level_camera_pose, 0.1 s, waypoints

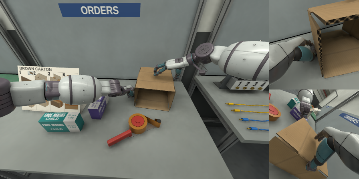R 212 367 621, -18 90 40, -97 -24 11, 119, tips 22 -10 151, 30 130 154, 6 130 154. L -9 559 594, 38 93 1, -6 4 -100, 0, tips 44 -96 117, 40 -136 149, 7 -50 80. Base. Head 0 38. Camera 563, 0 62 79, 100 0 0
R553592405482590540403476511119t500500500i500500500m500500500 L498640398538593501494504400000t500500500i500500500m500500500 B500500500 E500500

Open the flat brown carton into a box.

R553592405489583554402482508118t501501500 L498639398538592501494504400000t500500501 E501500
